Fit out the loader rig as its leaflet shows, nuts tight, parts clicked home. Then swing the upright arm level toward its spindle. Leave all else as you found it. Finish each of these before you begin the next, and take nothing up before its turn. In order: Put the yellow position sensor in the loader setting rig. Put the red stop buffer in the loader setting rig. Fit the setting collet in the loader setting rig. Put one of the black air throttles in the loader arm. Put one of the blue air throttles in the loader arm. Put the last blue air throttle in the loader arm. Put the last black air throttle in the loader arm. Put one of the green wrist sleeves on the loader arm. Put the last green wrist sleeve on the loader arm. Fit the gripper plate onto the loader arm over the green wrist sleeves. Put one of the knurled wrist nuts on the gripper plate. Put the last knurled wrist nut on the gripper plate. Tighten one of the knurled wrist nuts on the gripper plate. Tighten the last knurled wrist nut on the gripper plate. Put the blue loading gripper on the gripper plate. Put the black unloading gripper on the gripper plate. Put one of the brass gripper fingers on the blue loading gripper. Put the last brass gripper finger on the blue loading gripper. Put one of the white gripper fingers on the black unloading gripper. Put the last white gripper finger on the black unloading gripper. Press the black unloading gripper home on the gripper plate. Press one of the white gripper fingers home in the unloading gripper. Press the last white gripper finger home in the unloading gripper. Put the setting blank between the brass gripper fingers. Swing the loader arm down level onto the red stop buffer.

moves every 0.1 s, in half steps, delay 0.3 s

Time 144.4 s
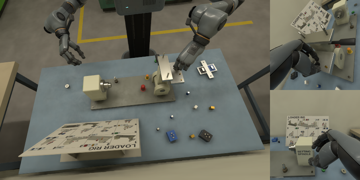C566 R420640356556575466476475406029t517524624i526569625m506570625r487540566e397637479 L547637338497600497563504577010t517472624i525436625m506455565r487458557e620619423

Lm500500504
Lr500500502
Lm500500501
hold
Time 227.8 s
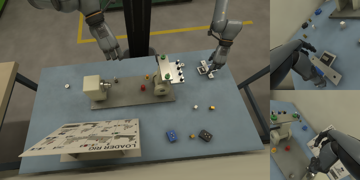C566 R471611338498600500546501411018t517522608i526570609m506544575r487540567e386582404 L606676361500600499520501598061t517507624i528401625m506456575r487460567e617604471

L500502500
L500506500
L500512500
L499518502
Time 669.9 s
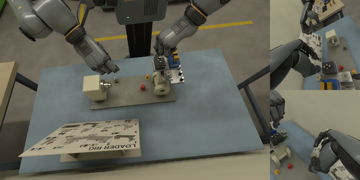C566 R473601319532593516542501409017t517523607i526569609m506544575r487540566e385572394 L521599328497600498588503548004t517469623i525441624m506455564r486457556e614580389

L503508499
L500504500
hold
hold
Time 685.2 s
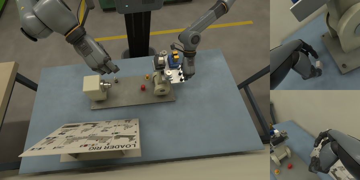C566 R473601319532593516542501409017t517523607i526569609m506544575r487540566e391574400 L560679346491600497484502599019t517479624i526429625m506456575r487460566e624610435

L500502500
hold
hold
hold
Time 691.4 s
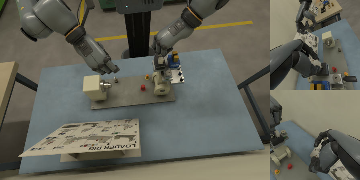C566 R473601319532593516542501409017t517523607i526569609m506544575r487540566e392574400 L520602333494600507587502549004t516469623i525441625m506455564r487458557e604584401

hold
hold
hold
L500500500
L500502500
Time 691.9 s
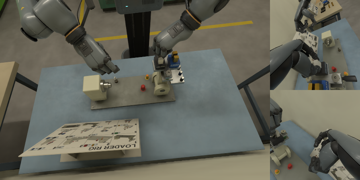C566 R473601319532593516542501409017t517523607i526569609m506544575r487540566e392574400 L520604333494600507587502549004t516469623i525441625m506455564r487458557e604585401

L500504500500502500500
L500506500
L500506500501502498500
L500508500
L500506500500502500500
L500506500
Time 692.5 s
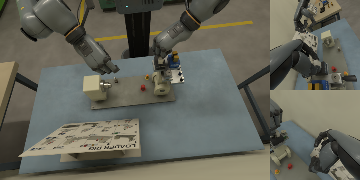C566 R473601319532593516542501409017t517523607i526569609m506544575r487540566e392574400 L520605333494600507588502548004t516469623i525441625m506455564r487458557e604585401

L500504500
L500504500t505485496i499516494m500500499r500499499
L500506500
L500506500
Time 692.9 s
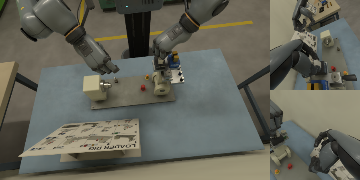C566 R473601319532593516542501409017t517523607i526569609m506544575r487540566e392574400 L520606333495600507588501547004t516469623i525441625m506455564r487458557e604586401

L500504500
L500504500
L502504501
L502504501
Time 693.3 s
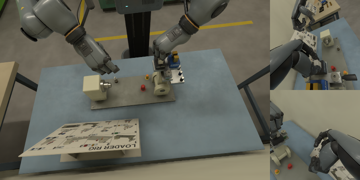C566 R473601319532593516542501409017t517523607i526569609m506544575r487540566e392574400 L520607333495600507588501547004t517469623i525441625m506455563r486457556e604586401

L500506500
L500506500
L500508500
L500508500
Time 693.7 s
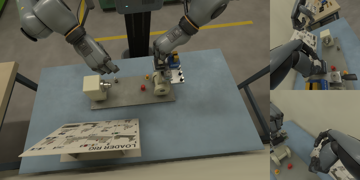C566 R473601319532593516542501409017t517523607i526569609m506544575r487540566e392574400 L520608333495600507588501547004t517469623i525441625m506455563r486457556e604587401

L500510500
hold
L500500500
hold
hold
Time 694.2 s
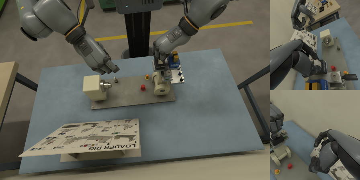C566 R473601319532594516542501409017t517523607i526569609m506544575r487540566e392574400 L520608333494600507588502547004t517469623i525441625m506455563r486457556e604587401

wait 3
L502500501
hold
L502498501
Lt503484495
hold
hold
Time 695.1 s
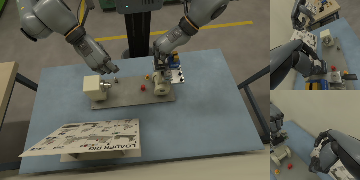C566 R473601319532593516542501409017t517523607i526569609m506544575r487540566e392574400 L520608333495600507588501547004t517469623i525441625m506455563r486457556e604587401

hold
L500496500
hold
L500494500
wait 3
L502494501
hold
hold
L499500502
hold
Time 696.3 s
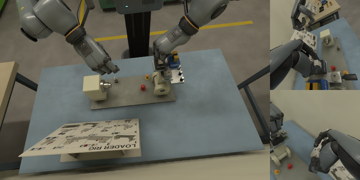C566 R473601319532593516543501409017t517523607i526569609m506544575r487540566e392574400 L520607333494600507588502547004t517469623i525441625m506455563r486457556e604587401

hold
L502498501
L501494503
L500492500
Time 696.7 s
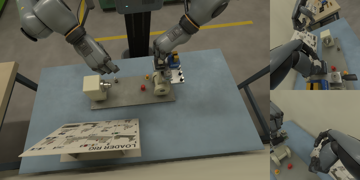C566 R473601319532593516543501409017t517523607i526569609m506544575r487540566e392574400 L520607333495600507588501547004t517469623i525441625m506455563r486457556e604587401

L500492500
L500494500
hold
hold
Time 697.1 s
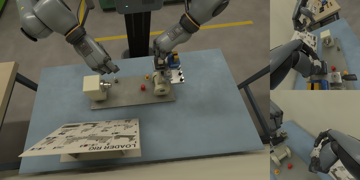C566 R473601319532593516542501409017t517523607i526569609m506544575r487540566e392574400 L520606333495600507588501547004t517469623i525441625m506455563r486457556e604586401

L500502500t503485495
L500504500
hold
L500504500
L500504500
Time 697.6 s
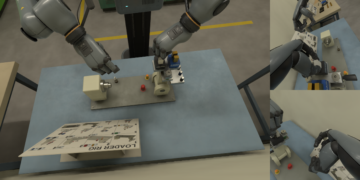C566 R473601319532593516542501409017t517523607i526569609m506544575r487540566e392574400 L520605333495600507588501547004t517469623i525441625m506455563r486457556e604586401

L499504502
L499504502
L500504500
L502504501t502486496
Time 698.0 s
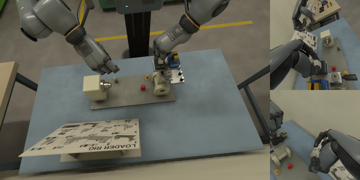C566 R473601319532593516542501409017t517523607i526569609m506544575r487540566e392574400 L520606333495600507588501547004t516469623i525441625m506455563r486457556e604586401

L502504501
L500504500
L500504500
L500504500
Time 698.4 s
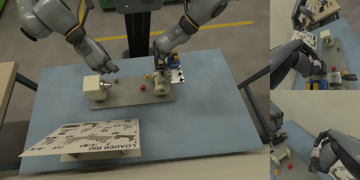C566 R473601319532593516542501409017t517523607i526569609m506544575r487540566e392574400 L520607333495600507588501547003t516468623i524442625m506455563r486457556e604587401

L500504500
L500506500
L502506501
L502508501
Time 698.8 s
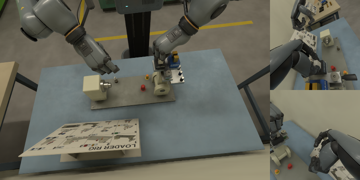C566 R473601319532593516542501409017t517523607i526569609m506544575r487540566e392574400 L520608333495600507588501547002t515468623i524442625m506455563r486457556e604587401

L501508498
L501508498
L503510499
Lt505486496
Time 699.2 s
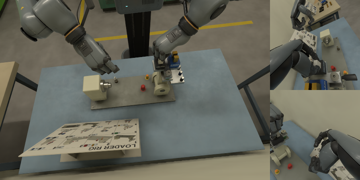C566 R473601319532593516542501409017t517523607i526569609m506544575r487540566e392574400 L520608333494600507588502547002t515468623i524442625m506455563r486457556e604587401

L501500498
hold
hold
hold
hold
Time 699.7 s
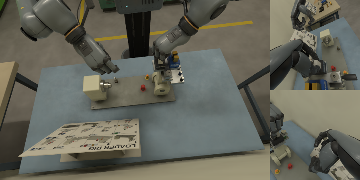C566 R473601319532593516542501409017t517523607i526569609m506544575r487540566e392574400 L520608333495600507588501547003t516468623i524442625m506455563r486457556e604587401

hold
hold
L502502501
hold
hold
L502500501
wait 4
L502498501
hold
hold
L500498500
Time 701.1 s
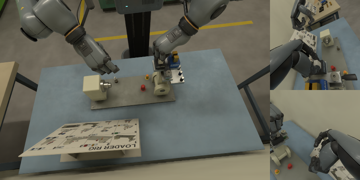C566 R473601319532593516542501409017t517523607i526569609m506544575r487540566e392574400 L520608333495600507588501547002t516468623i524442625m506455563r486457556e604587401

hold
hold
hold
L502496501
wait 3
L500498500
